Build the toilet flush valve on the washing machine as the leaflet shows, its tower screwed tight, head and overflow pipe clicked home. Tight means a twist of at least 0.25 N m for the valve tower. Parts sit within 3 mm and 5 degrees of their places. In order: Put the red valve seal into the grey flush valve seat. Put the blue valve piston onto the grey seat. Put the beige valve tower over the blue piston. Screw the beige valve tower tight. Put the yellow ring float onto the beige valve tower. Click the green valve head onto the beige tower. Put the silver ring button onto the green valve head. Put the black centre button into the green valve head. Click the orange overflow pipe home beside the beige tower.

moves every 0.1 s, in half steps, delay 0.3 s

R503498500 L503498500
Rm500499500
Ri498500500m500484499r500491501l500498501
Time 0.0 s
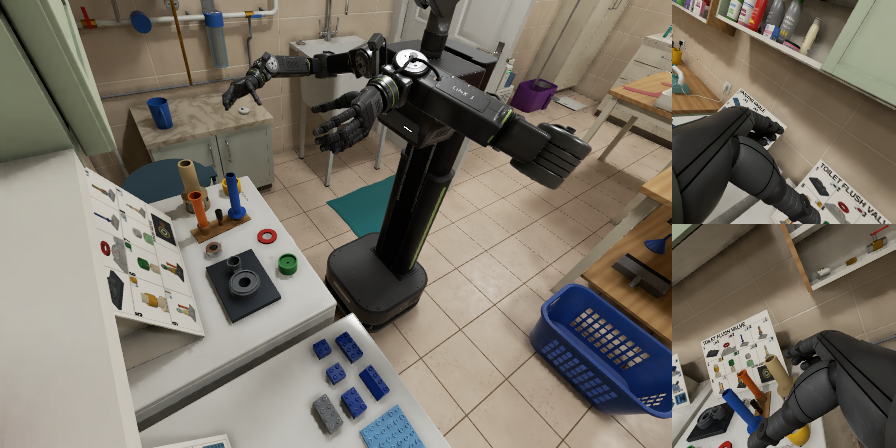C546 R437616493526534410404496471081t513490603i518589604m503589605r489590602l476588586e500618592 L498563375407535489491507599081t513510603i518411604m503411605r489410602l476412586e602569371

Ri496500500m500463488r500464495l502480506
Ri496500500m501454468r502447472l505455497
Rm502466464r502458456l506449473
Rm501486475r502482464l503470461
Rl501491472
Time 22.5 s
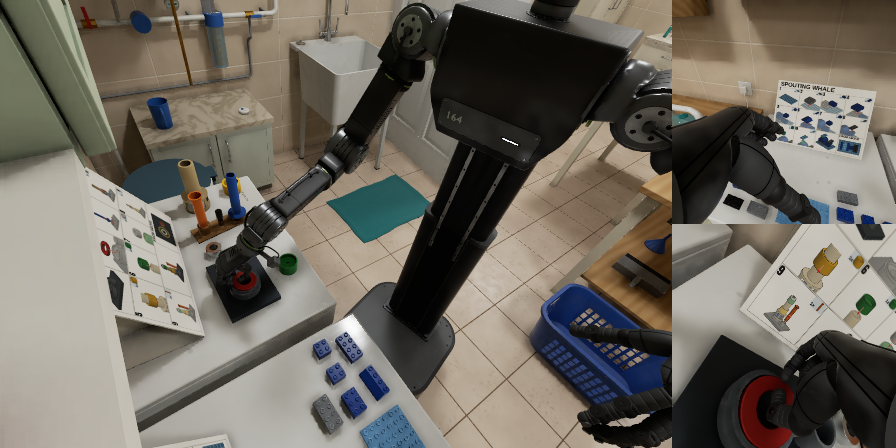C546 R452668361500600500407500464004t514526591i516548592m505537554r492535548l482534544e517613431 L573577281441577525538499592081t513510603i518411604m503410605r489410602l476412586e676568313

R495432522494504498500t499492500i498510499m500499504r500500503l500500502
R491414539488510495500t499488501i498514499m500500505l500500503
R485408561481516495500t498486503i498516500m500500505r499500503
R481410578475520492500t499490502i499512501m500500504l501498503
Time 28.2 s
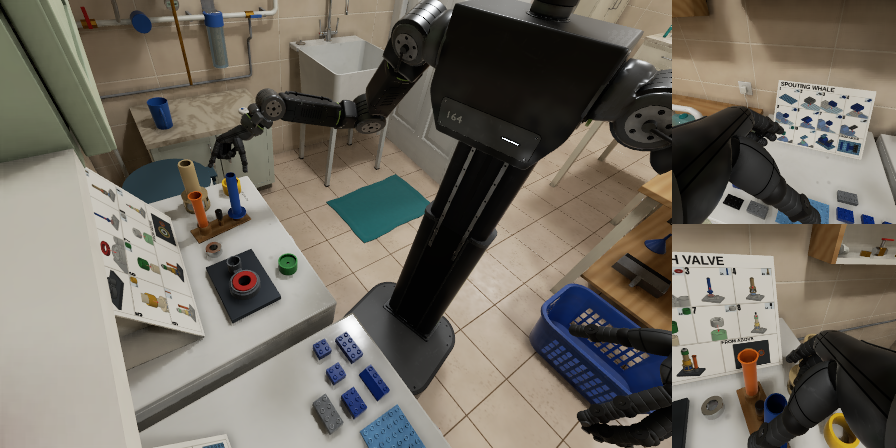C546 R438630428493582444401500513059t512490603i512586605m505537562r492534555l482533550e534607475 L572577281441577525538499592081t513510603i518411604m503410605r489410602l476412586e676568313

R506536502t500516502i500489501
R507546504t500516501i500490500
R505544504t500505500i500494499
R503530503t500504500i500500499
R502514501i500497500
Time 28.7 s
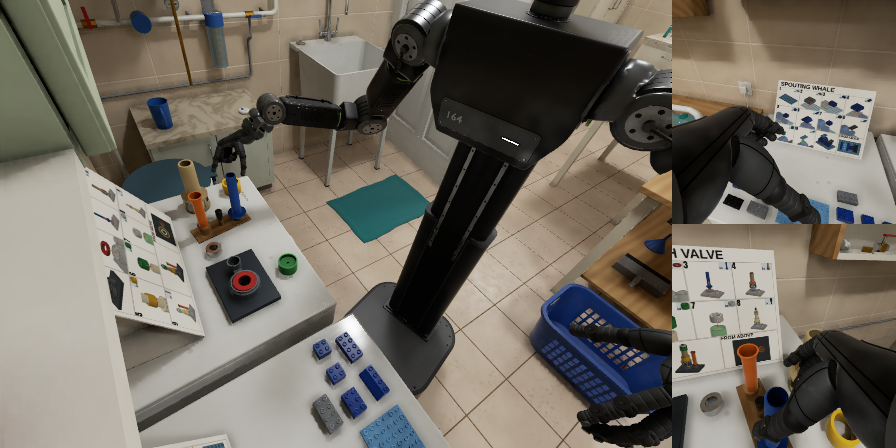C546 R438634428493582443401500513042t513502605i512577607m505537562r492534555l482533550e535608474 L572577281441577525538499592081t513510603i518411604m503410605r489410602l476412586e676568313

Rt500507500i500495500
Rt501521497i501480498m500500498r500500498l500500499
Rt500500499i500499500m501500500r500500501l501500500
Rt500497500i500501500m500500501r500500501
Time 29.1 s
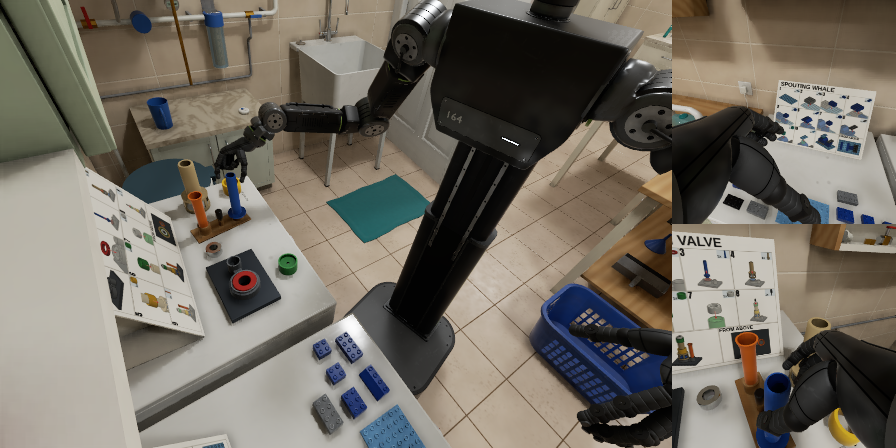C546 R438639428493582443401500513033t513508605i513571606m505537562r492534555l482533550e536609473 L572577281441577525538499592081t513510603i518411604m503410605r489410602l476412586e676568313

R500500503t500499501i500499500m500500501r500500501l500500501
Rt500509501i500489500
Rt500512500i500488500
R502500501t500503500i500497500
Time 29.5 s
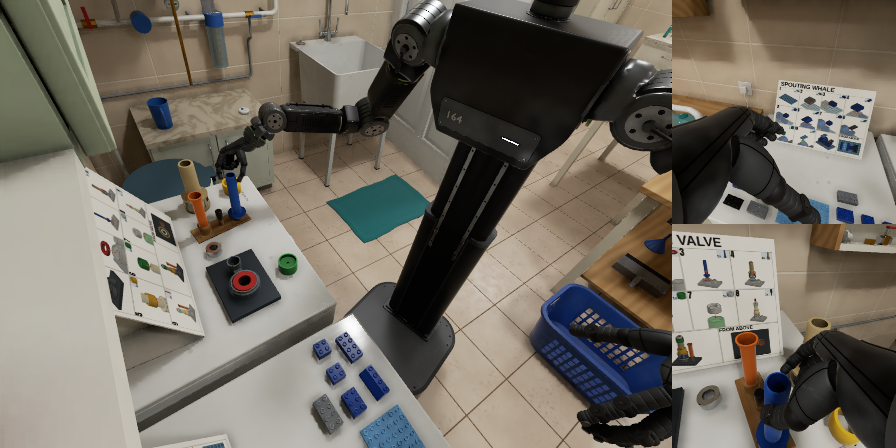C546 R438639428493582443401500513026t513513604i513566605m505536562r492534556l482533550e536609473 L572577281441577525538499592081t513510603i518411604m503410605r489410602l476412586e676568313

Rt500507498i501494498m500500499r500500498l501500499
Rt501511497i502489497m500500497l501500498
Rt501512497r500500497
Ri501488497m500500497l501500498
Rm500500497r500500498l501500498
R502496501r500500498l500500498
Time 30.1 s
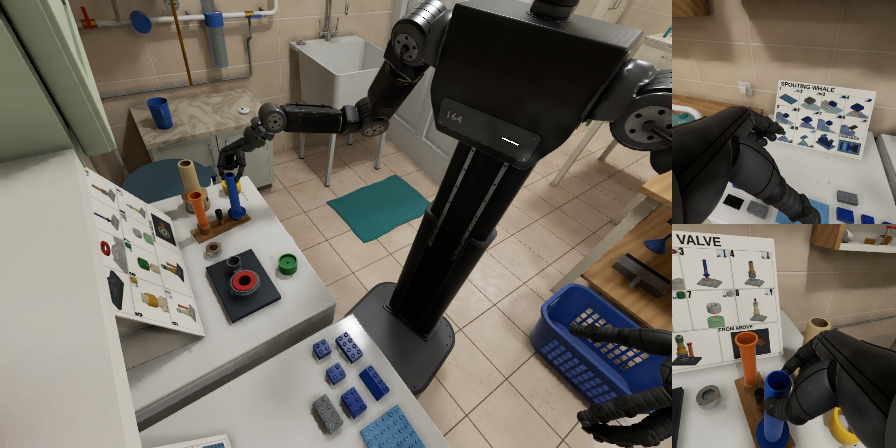C546 R438639428493582444401500513013t513522604i513557605m505537561r492534554l482533549e536609473 L572577281441577525538499592081t513510603i518411604m503410605r489410602l476412586e676568313

R502482501t501512497m500500497r500500498l500500498
R503464500
R507458485499498502500m500500498r500500498l500500498
R517458464499492502500m500500498r500500498
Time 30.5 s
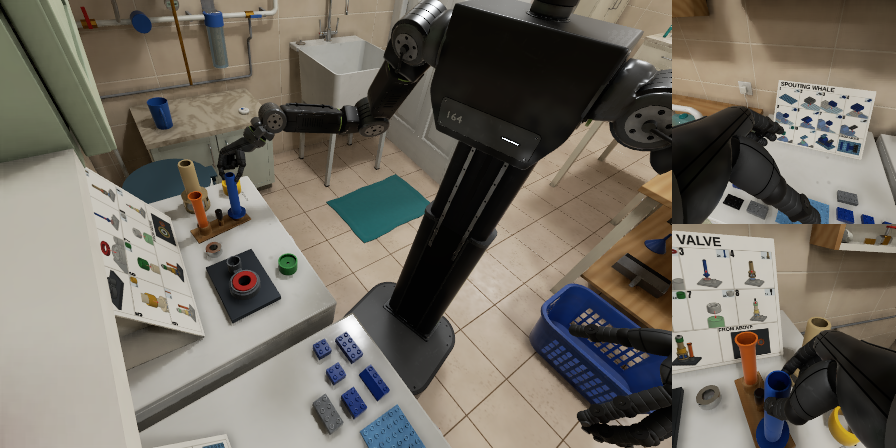C546 R438639428493582444401500513012t513522604i513556605m505537557r492533552l483533547e536609473 L572577281441577525538499592081t513510603i518411604m503410605r489410602l476412586e676568313

R526454435500482500500
R534448413500474500500
R539446397500472500500m500501499r500501499l500501499
R544450388498472499500
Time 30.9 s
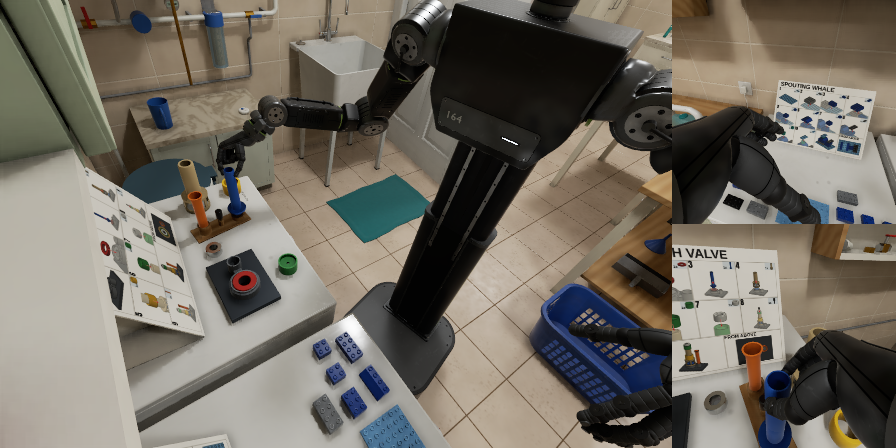C546 R439633426493582443401500512012t513522604i513556605m506537554r492533549l482533544e536608473 L572577281441577525538499592081t513510603i518411604m503410605r489410602l476412586e676568313

R544460383498472499500
R541472380498474499500
R536488376499478502500r499501499l500501499
R533502374499480502500
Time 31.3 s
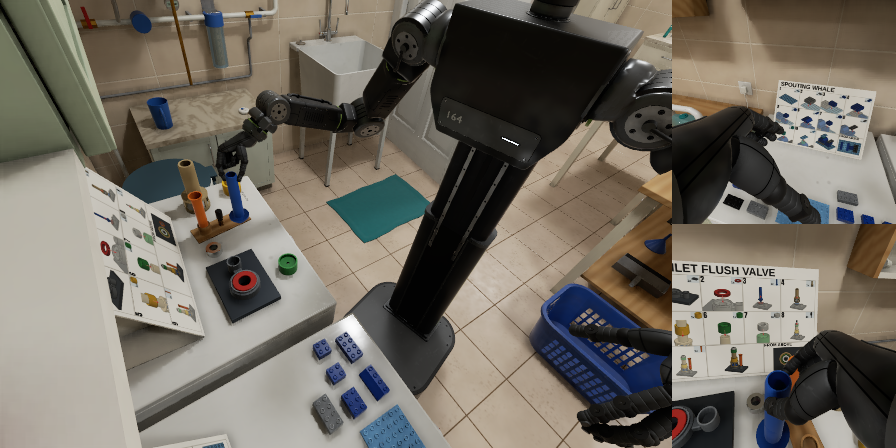C546 R446624408502582443400500496013t513522604i512556605m506537553r492534548l482534543e531609471 L572577281441577525538499593081t513510603i518411604m503410605r489410602l476412586e676568313

R527516374499482502500
R524526382498486499500
R517528402498492499500
R513526425
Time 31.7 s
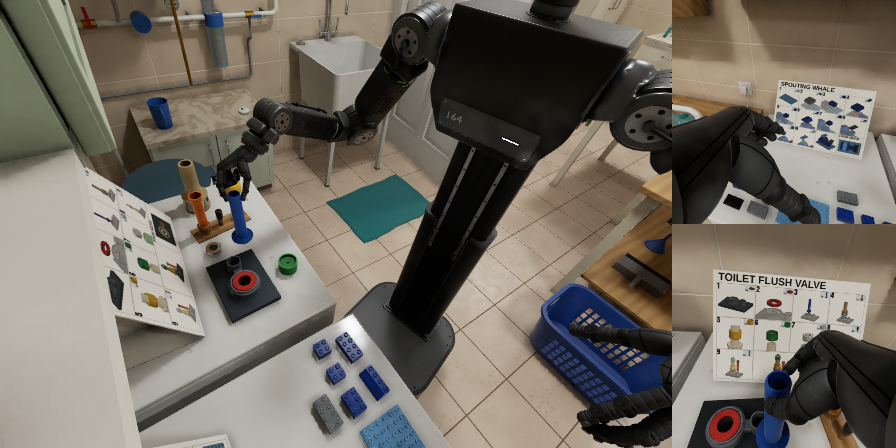C546 R453621385510582444402500481013t513522604i512556605m506538553r491535547l482535543e525611462 L572577281441577525538499593081t513510603i518411604m503410605r489410602l476412586e676568313

R509516458
hold
R501500498
hold
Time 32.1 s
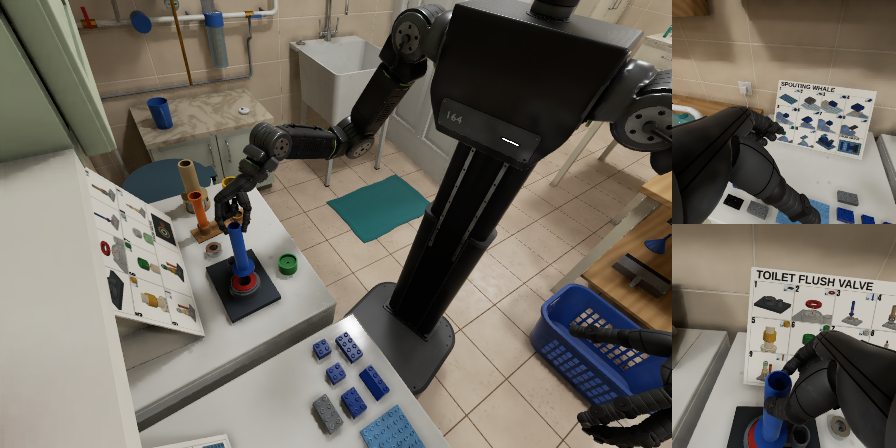C546 R457626366514582445403500475013t513522604i512556605m506538553r491535547l482535543e522614449 L572577280441577525538499593081t513510603i518411604m503410605r489410602l476412586e676568313

hold
R499500502
R499504502
R497508500
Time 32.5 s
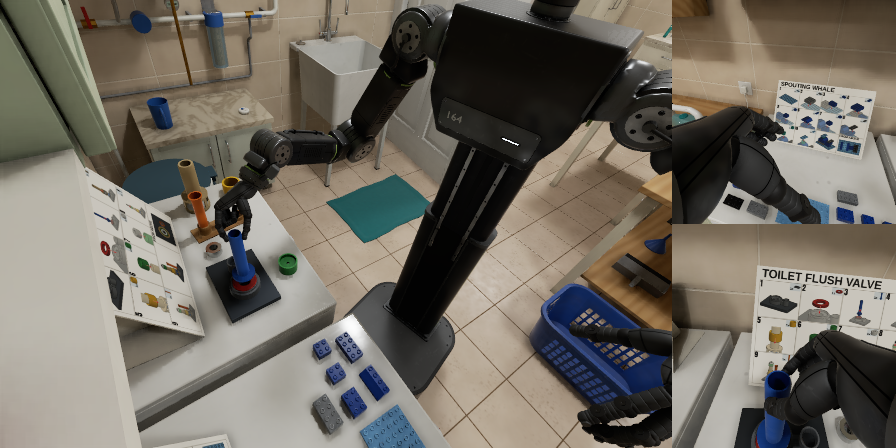C546 R457627364514582445403500475013t513522604i512556605m506538553r491535547l482535543e523614447 L573577281441577525538499592081t513510603i518411604m503410605r489410602l476412586e676568313

R497510500
R497512500
R499512502
R500512503
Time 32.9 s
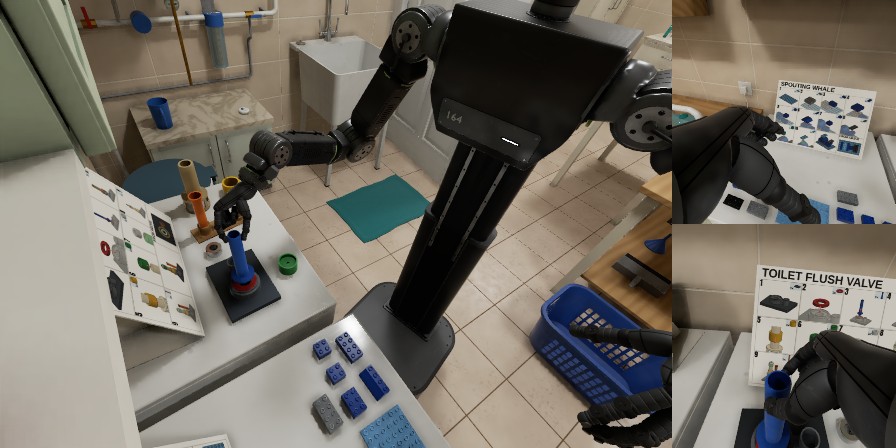C546 R457628364514582445403500475013t513522604i512556605m506538553r491535547l482535543e523614447 L573577281441577525538499593081t513510603i518411604m503410605r489410602l476412586e676568313

R500512503
R500514503
R500514503
R500514503
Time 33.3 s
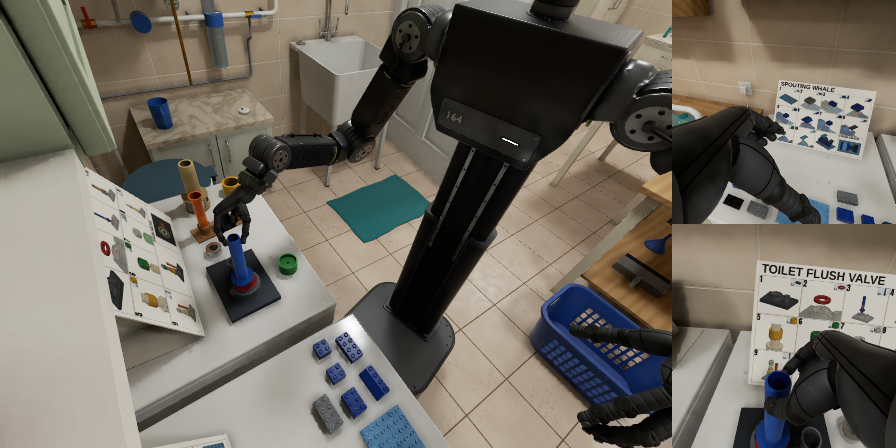C546 R456630363514582444403500475013t513522604i512556605m506538553r491535547l482535543e523614447 L573577281441577525538499592081t513510603i518411604m503410605r489410602l476412586e676568313

R500512503
R500512503
hold
hold
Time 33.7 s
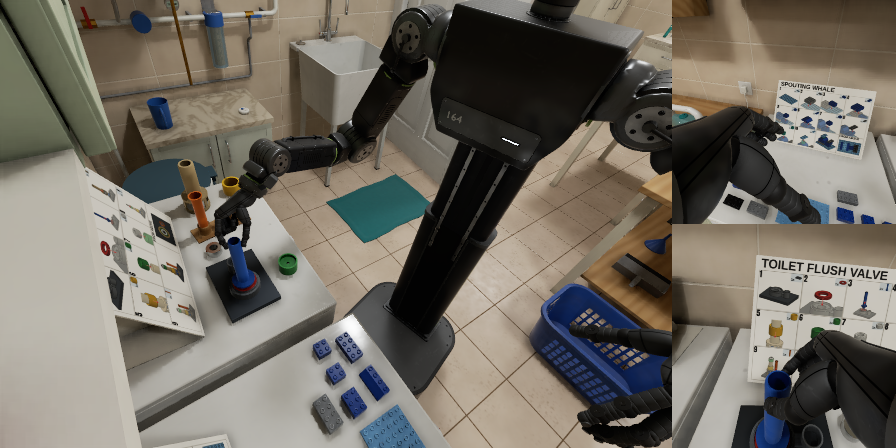C546 R456633363514582444403500475013t513522604i512556605m506538553r491535547l482535543e524614447 L573577281441577525538499592081t513510603i518411604m503410605r489410602l476412586e676568313

hold
hold
Rt500508498i502492498r500501500
Rt500502500i500498500
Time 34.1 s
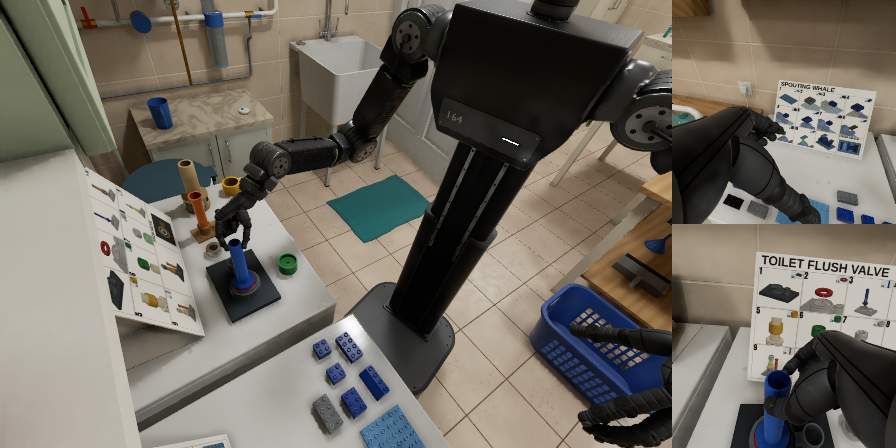C546 R456634364514582444403500475013t513522604i513556605m506538553r491535547l482535543e524615447 L573577281441577525538499592081t513510603i518411604m503410605r489410602l476412586e676568313

R502500501t500499500i500501500r500499500
R500496503t500499500r500499500
R500480506t500498500i500502500
R497462513t500498500i500503500
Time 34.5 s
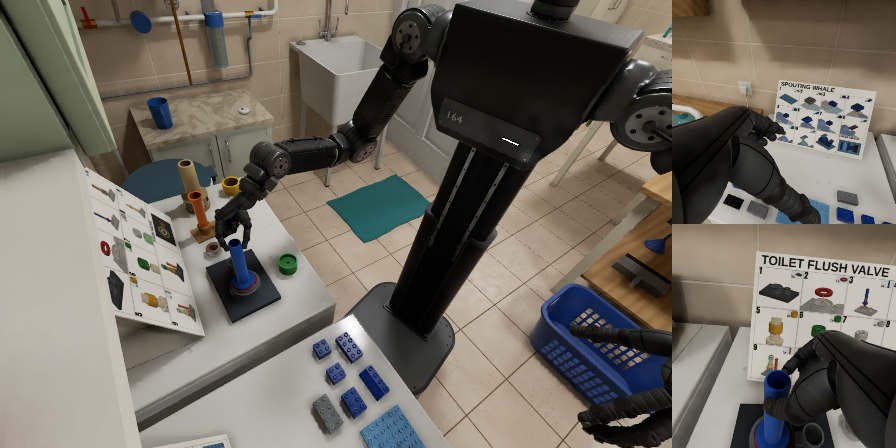C546 R456634363514582445403500475014t514521605i513557605m506538553r491536547l482535543e524615447 L573577281441577525538499592081t513510603i518411604m503410605r489410602l476412586e676568313

R490448528t500494500i500506500m500500502r500500501l500500501
R478442544500504500500t500489500i500511500m500499505r500499505l500499504
R461450569500510500500t500485500i500515500m500499506r500500504l500499503
R444462589498516499500t499488500m500499506r500500503l501498503
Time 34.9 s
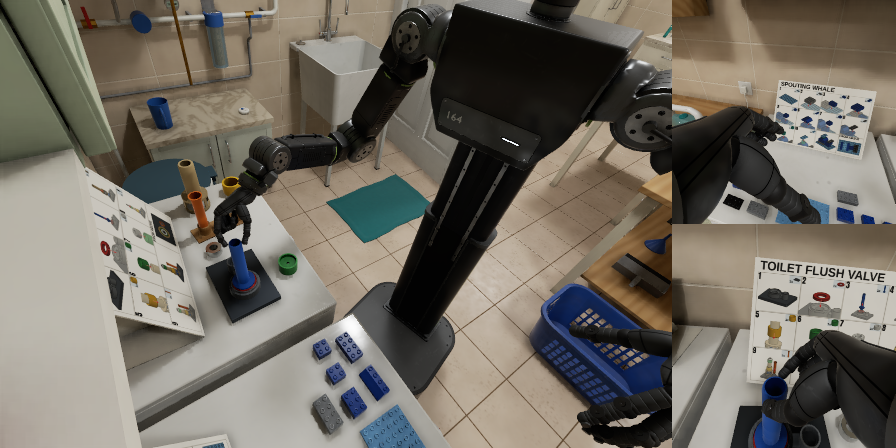C546 R456630365514582445403500475018t513518605i513560605m506538553r491535547l482535542e523614448 L572577280441577525538499592081t513510603i518411604m503410605r489410602l476412586e676568313

R435476602497522500500m500500504r500500502l501499503
R431486607497526500500i500502500m500500503l501500503
R431496607499528502500r500500502
R428502607500528500500r500500502
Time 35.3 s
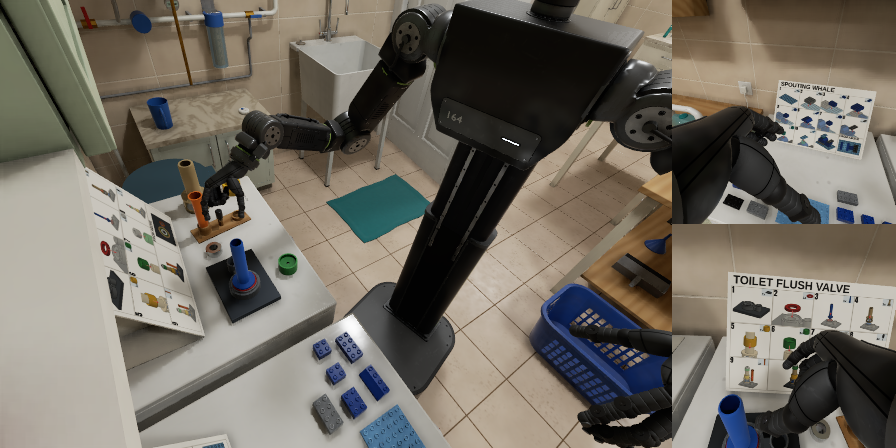C546 R446621380509582443401500484041t513503605i513576605m506536561r491534552l482533547e520611455 L573577281441577525538499592081t513510603i518411604m503410605r489410602l476412586e676568313

R430508606499528502500l500500501
R430512606497530500500r500500502
R430516606497530500500r500500501
R430520606499528502500
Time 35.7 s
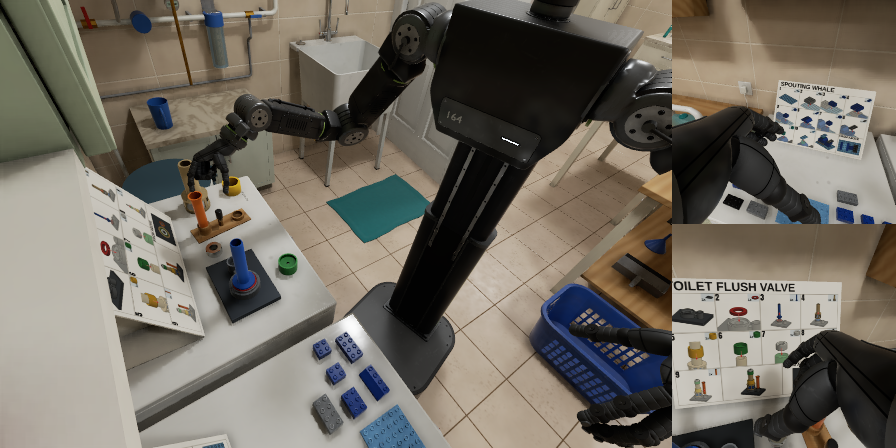C546 R435621396501581441400500499042t512502605i513576605m505536562r492534554l482533549e519609460 L573577281441577525538499592081t513510603i518411604m503410605r489410602l476412586e676568313

R430524606499528502500
R431530604499528502500
R431532601499526502500
R436534595499524502500
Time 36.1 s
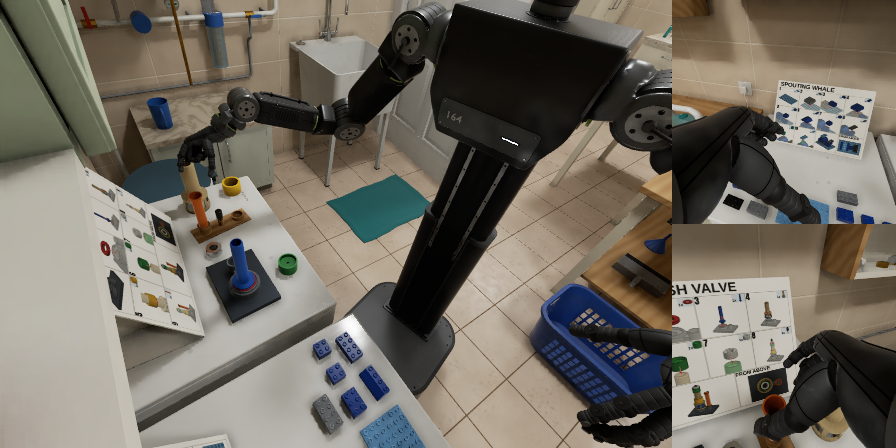C546 R419625418489580441402500518042t512502605i513576605m505536562r492534555l482533550e517607464 L572577281441577525538499592081t513510603i518411604m503410605r489410602l476412586e676568313

R447530578500518500500
R461526559500512500500
R479516534
R491508516
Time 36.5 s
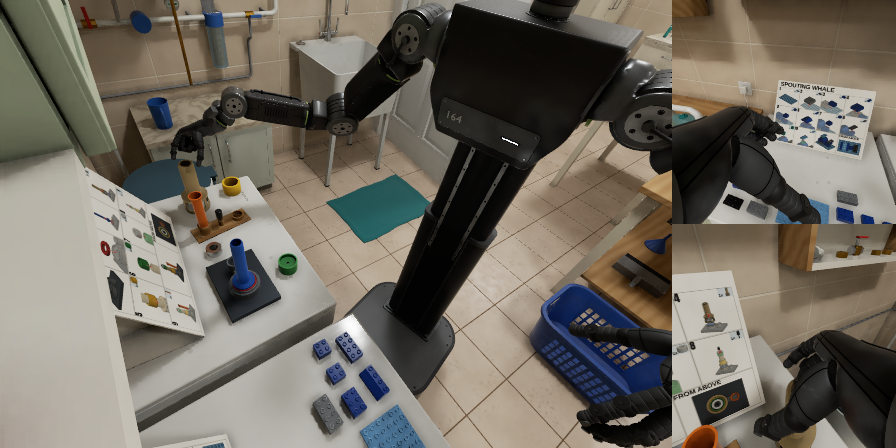C546 R407630435480579441405500532042t512502605i513576605m505536562r492534555l482533550e512604465 L572577281441577525538499592081t513510603i518411604m503410605r489410602l476412586e676568313

hold
hold
hold
hold
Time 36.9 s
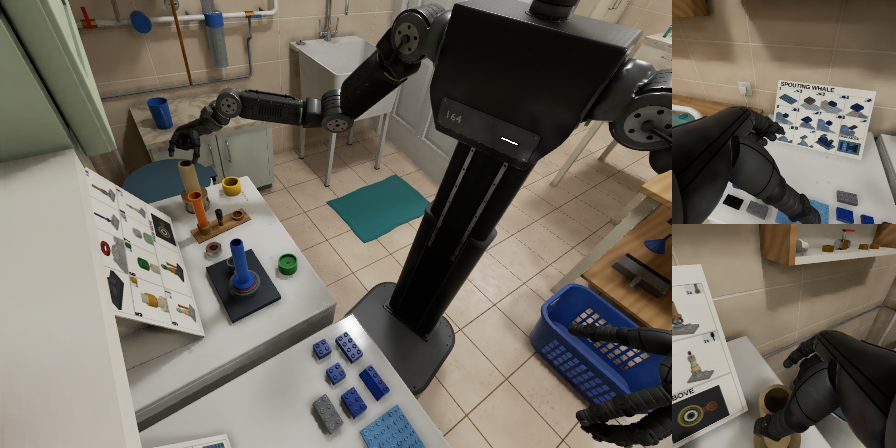C546 R404633439479579442406500534042t512502605i513576605m505536562r492534555l482533550e510603465 L572577281441577525538499592081t513510603i518411604m503410605r489410602l476412586e676568313

hold
R503498500
hold
hold
R503500500
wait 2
R502514501
R502530504
R502540504
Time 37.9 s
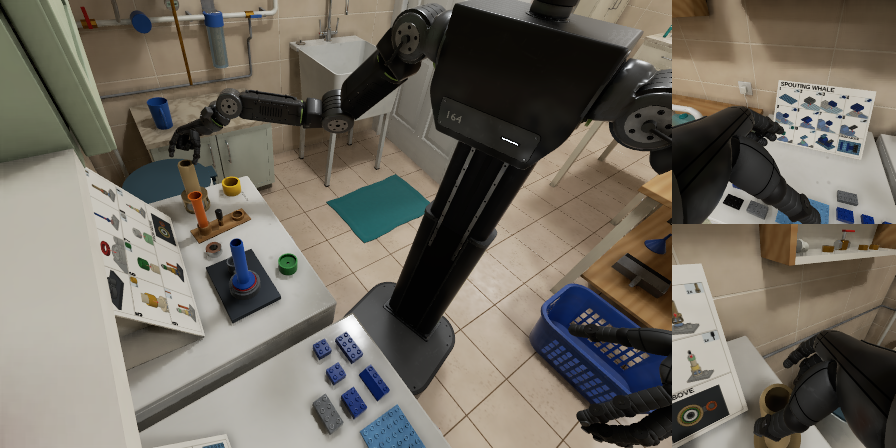C546 R404633439479579442406500535042t512502605i513576605m505536562r492534555l482533550e510603465 L572577281441577525538499592081t513510603i518411604m503410605r489410602l476412586e676568313

R503540503
R502526501
hold
hold
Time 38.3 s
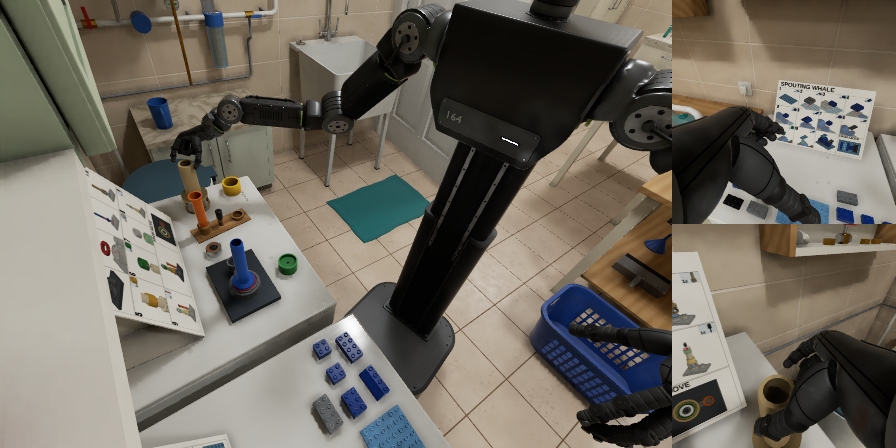C546 R404639439479579442406500534042t512502605i513576605m505536562r492534555l482533550e510603464 L572577281441577525538499592081t513510603i518411604m503410605r489410602l476412586e676568313

hold
R502500501t500502500i500498500
Rt500507500i500492500
Rt500511500i500489500
Rt500510500i500489500
Rt500509500
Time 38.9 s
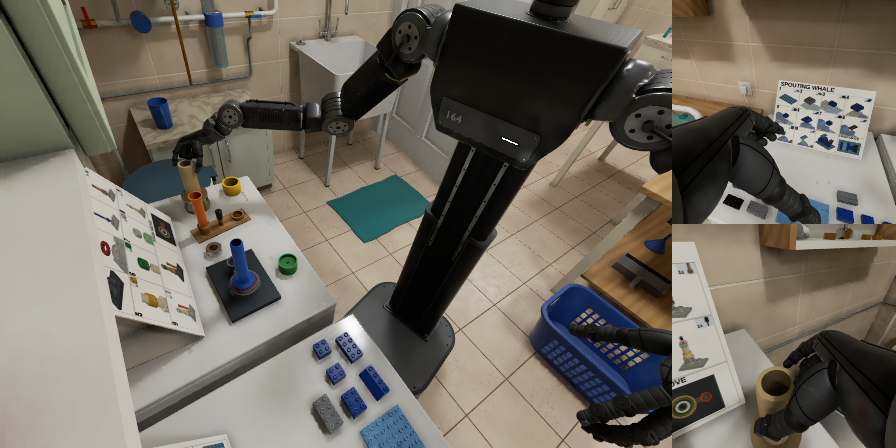C546 R404641439479579442406500535042t512502605i513576605m505536562r492534555l482533550e510604463 L572577281441577525538499592081t513510603i518411604m503410605r489410602l476412586e676568313

R500500500t500496500i500494500
Rt500500499i500496499
R502496501t501506499i501492498m500500498r500500498l500500499
R504480501t501512499i501490498m500500497l500500498
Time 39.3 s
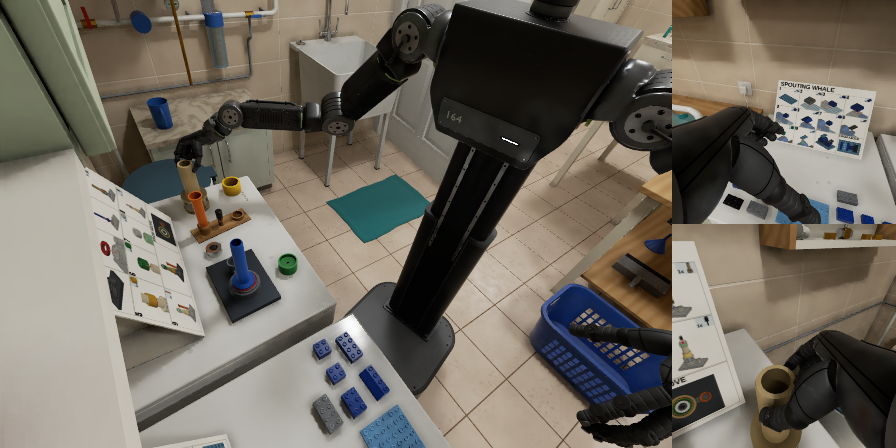C546 R404641439479579442406500535026t512512605i513564606m505536562r492534555l482533550e510604463 L572577281441577525538499592081t513510603i518411604m503410605r489410602l476412586e676568313

R510460501500498500500r500500497l501500498
R531438497500490500500t501513499i502488498m500500497l501500498e519494537
R555424497500480500500t501513498i502487497r500500498l501500498
R575418495499468502500m500500497r500500498l500500498
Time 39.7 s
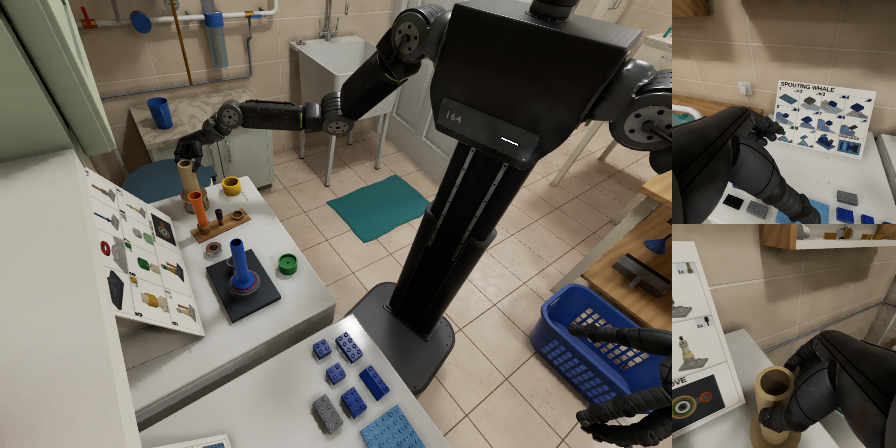C546 R404640439479579442406500535025t513511604i513561605m506536560r492534554l482533549e510604463 L572577281441577525538499592081t513510603i518411604m503410605r489410602l476412586e676568313

R583418497499460502500r500500498l500500498
R586416497500456500500
R581412490498456499500m500500498r500500498l500500498
R568410468498456499500
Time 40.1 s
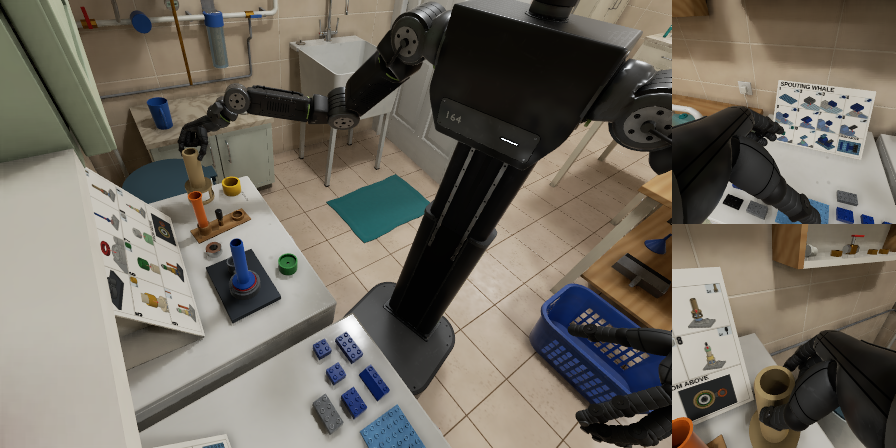C546 R414626438486579440402500522024t512512604i513561605m506536557r492534551l482533546e518602475 L572577281441577525538499592081t513510603i518411604m503410605r489410602l476412586e676568313

R553412443498458499500
R541420417500460500500m500501498r500501499l500501499
R535430399498462499500
R534442391498464499500e447460507
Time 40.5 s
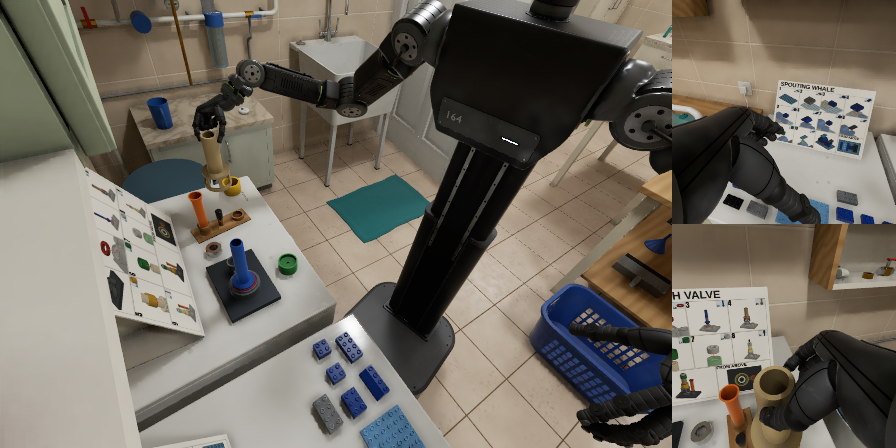C546 R427613436500579439400499499024t512512604i513561605m506536555r492534549l482533544e521598481 L572577281441577525538499592081t513510603i518411604m503410605r489410602l476412586e676568313

R535452386498466499500e444456505
R538462386498468499500i501488498r500501499l500501500e444462495
R540464387497472500500
R543466387497472500500
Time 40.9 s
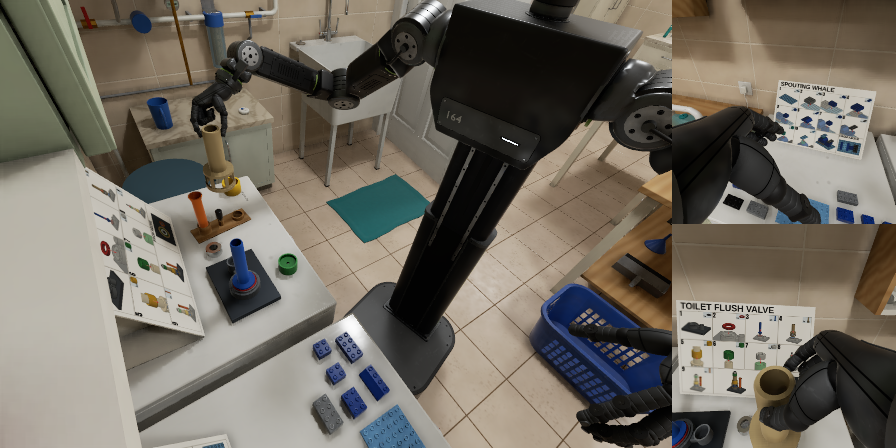C546 R434600419515579441403500476025t512512604i513561605m506537553r492534548l482534543e513593482 L572577281441577525538499593081t513510603i518411604m503410605r489410602l476412586e676568313

R544468385499474502500
R548474384500476500500
R548478384498478499500
R550482388497484500500
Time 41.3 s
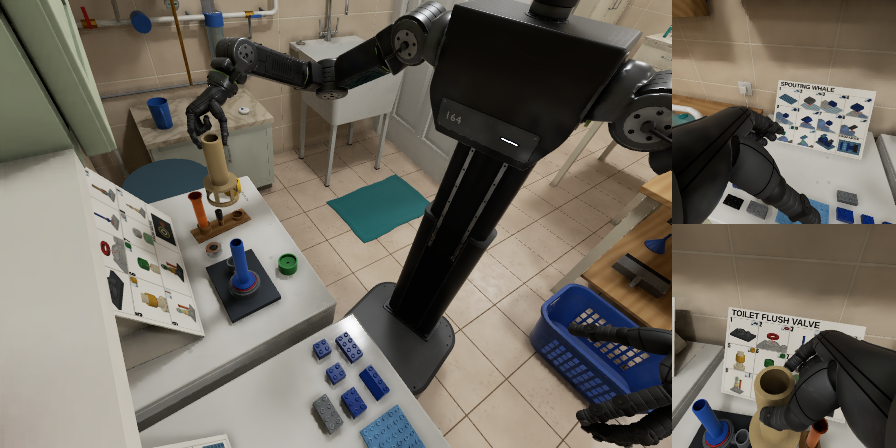C546 R442593396527579445410500456025t512512604i513561605m506537553r492535547l482535543e500586478 L572577281441577525538499593081t513510603i518411604m503410605r489410602l476412586e676568313

R547486394497488500500
R542494415
R533502436
R521504466
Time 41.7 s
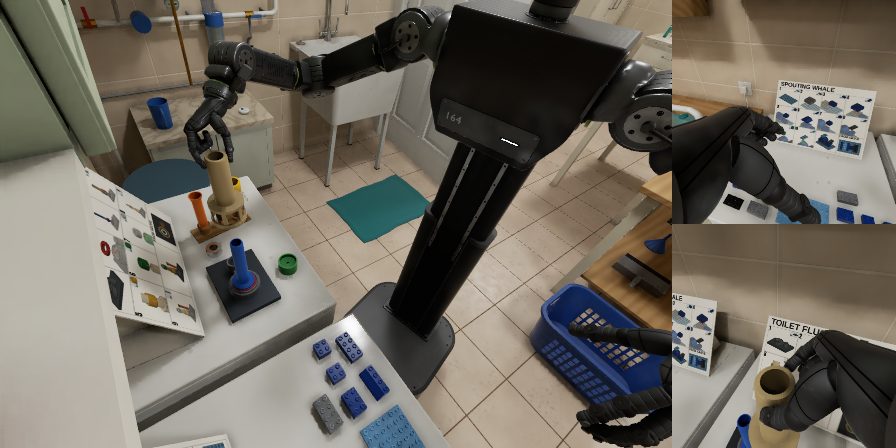C546 R450590377533579449416500446025t512512604i513561605m506537553r492535547l482535543e493584471 L572577281441577525538499593081t513510603i518411604m503410605r489410602l476412586e676568313

hold
hold
hold
hold
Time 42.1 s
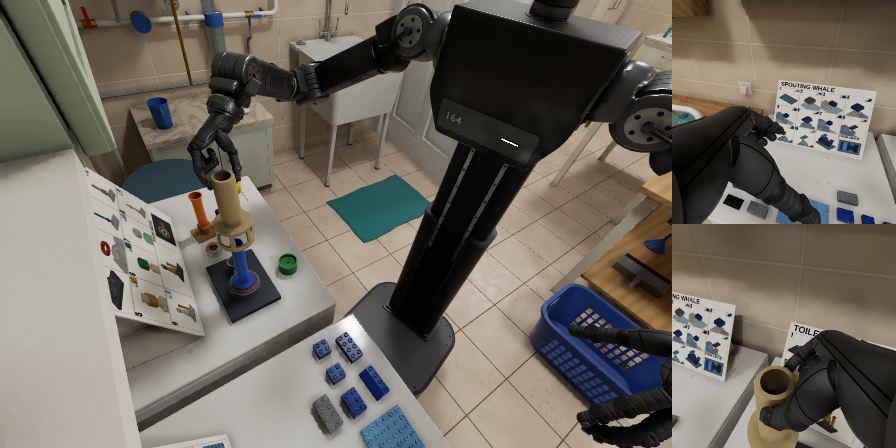C546 R456590364534579450417500444025t512512604i513561605m506537553r492535547l482535543e490586462 L572577281441577525538499593081t513510603i518411604m503410605r489410602l476412586e676568313

hold
hold
R499520502
R499544502
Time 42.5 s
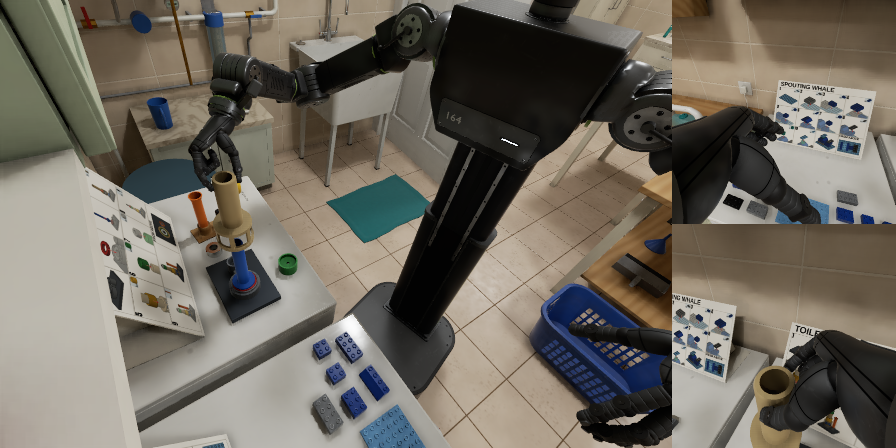C546 R456590364534579449417500444025t512512604i513561605m506537553r492535547l482535543e490586462 L572577281441577525538499592081t513510603i518411604m503410605r489410602l476412586e676568313

R499570502
R500582503
R500592503
R502596501
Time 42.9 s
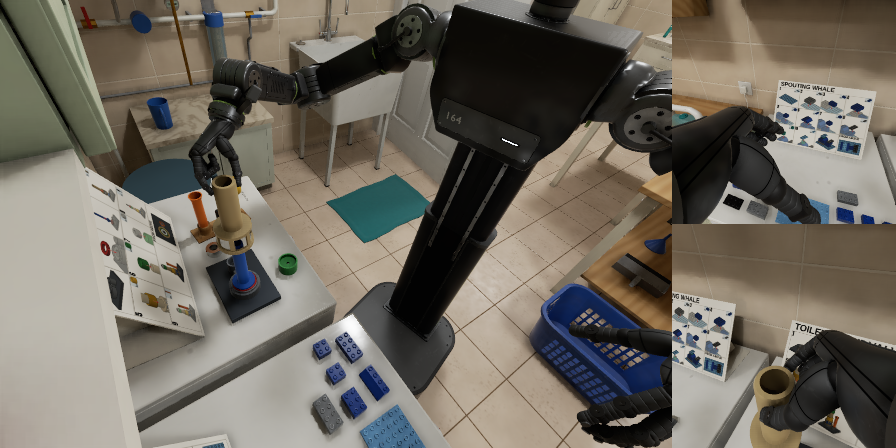C546 R456595363535579449417500444025t512512604i513561605m506537553r492535547l482535543e492589463 L572577281441577525538499592081t513510603i518411604m503410605r489410602l476412586e676568313

R502596501
R502594501
R502578501
R502562501
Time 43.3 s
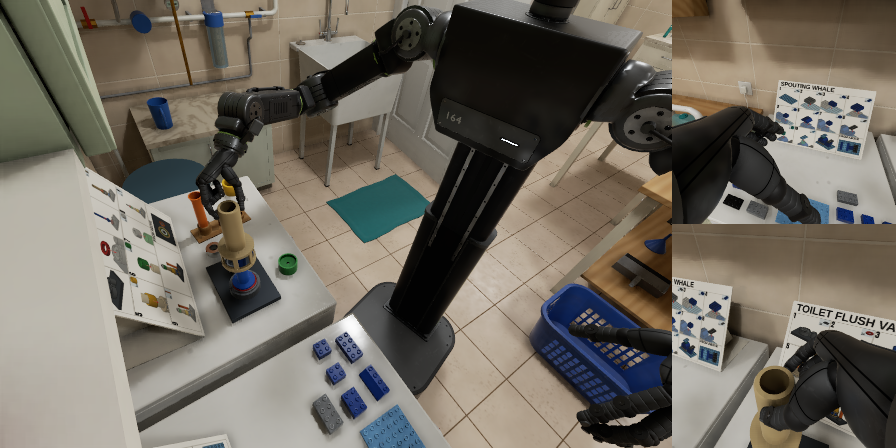C546 R456610363535579449418500443025t512512604i513561605m506537553r492535547l482535543e496593463 L572577281441577525538499592081t513510603i518411604m503410605r489410602l476412586e676568313

R503542503
R502528504
R503514503
R502504501
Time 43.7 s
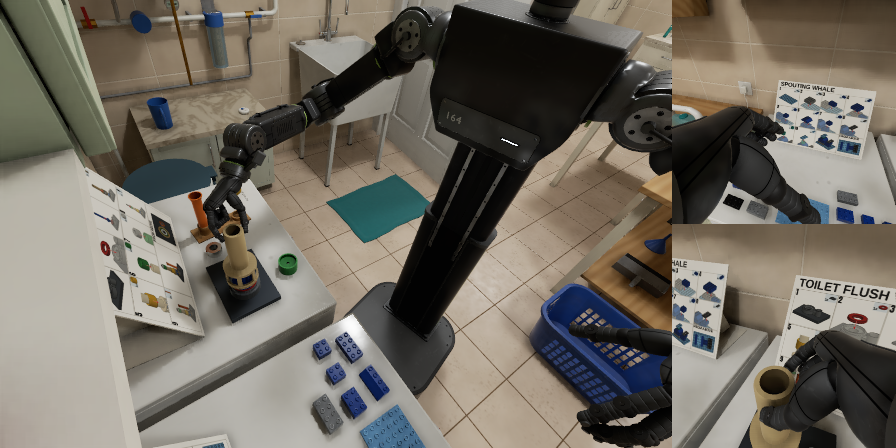C546 R456625363535579449418500443025t512512604i513561605m506537553r492535547l482535543e500597462 L572577281441577525538499592081t513510603i518411604m503410605r489410602l476412586e676568313

hold
hold
hold
hold
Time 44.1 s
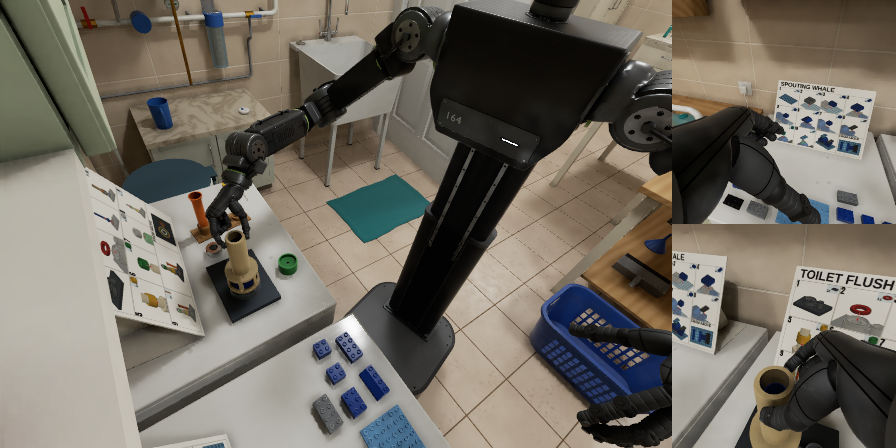C546 R456630363535579449417500444025t512512604i513561605m506537553r492535547l482535543e502598462 L572577281441577525538499592081t513510603i518411604m503410605r489410602l476412586e676568313

R500498503
hold
hold
R502496504
hold
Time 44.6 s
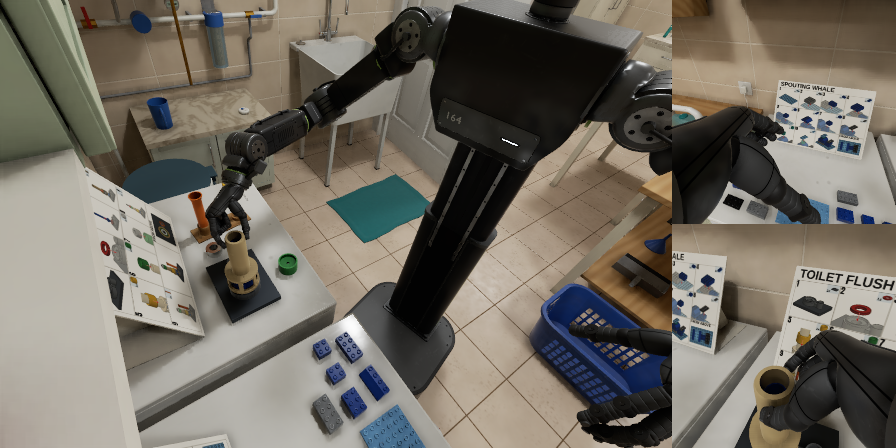C546 R456629363535579449417500444025t512512604i513561605m506537553r492535547l482535543e502598462 L572577281441577525538499592081t513510603i518411604m503410605r489410602l476412586e676568313

hold
R502498501
R503500503500510500500t502514498i501486497r499501499
R505502504498528499500
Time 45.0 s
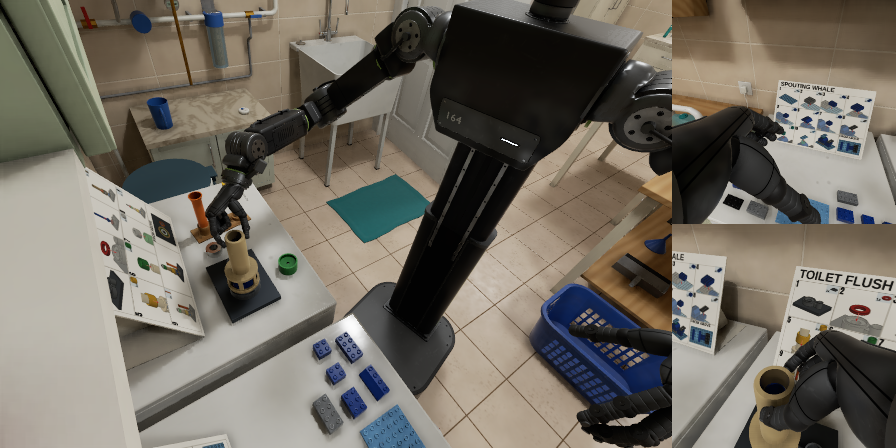C546 R456629364534579449417500444025t512512604i513561605m506537553r492535547l482535543e502598462 L572577281441577525538499592081t513510603i518411604m503410605r489410602l476412586e676568313

R509502505498550499500i502486497e563548487
R510502506497568500500e595570465
R512502505497582500500e617580439
R512502505494588500500e623576415
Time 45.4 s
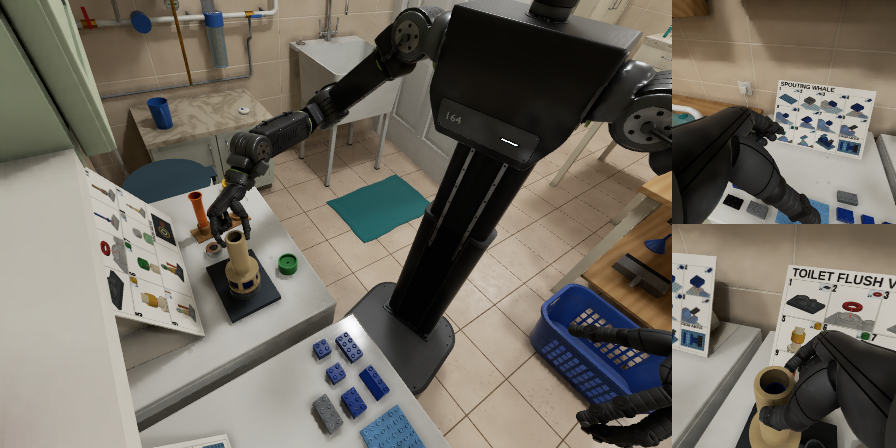C546 R456630364529579446412500453024t513512604i512561605m506537553r491536547l482535543e503600462 L572577281441577525538499592081t513510603i518411604m503410605r489410602l476412586e676568313

R510500503494590500500e620564400
R512500502496588502500e594542404
R510498501497576500500e556522424
R508498499499552502500e524508452
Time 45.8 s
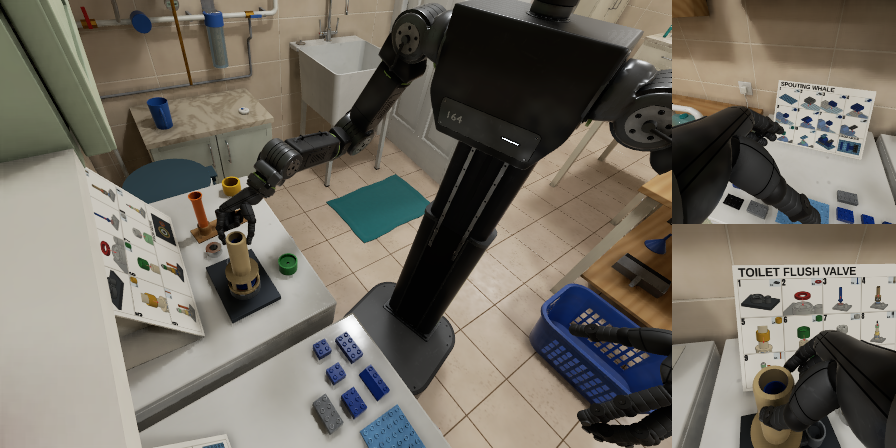C546 R457630364496577436400500507024t513512604i513561605m506537553r491536547l482535543e527615449 L573577281441577525538499593081t513510603i518411604m503410605r489410602l476412586e676568313

R504498501499532502500
R503498503499522502500
R503498503499520502500
R504498501499520502500e511502475
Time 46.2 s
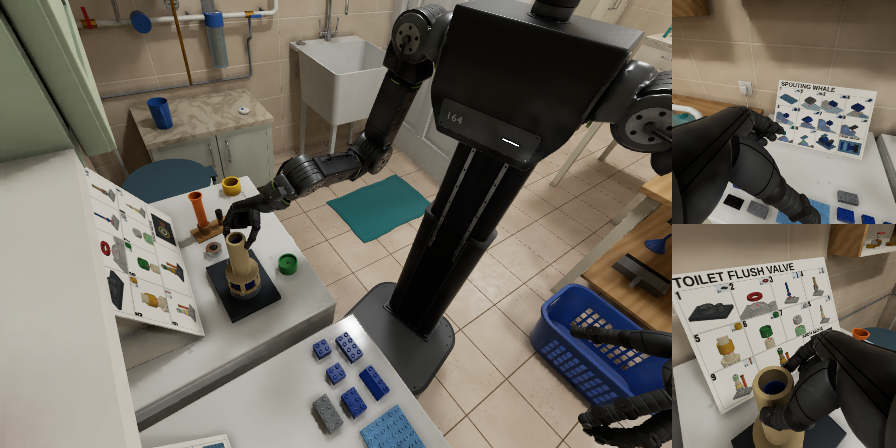C546 R458630364473576441409500541024t512512604i513560605m506537553r491536547l482535543e535618440 L573577280441577525538499593081t513510603i518411604m503410605r489410602l476412586e676568313

R503500500500516500500
hold
hold
hold
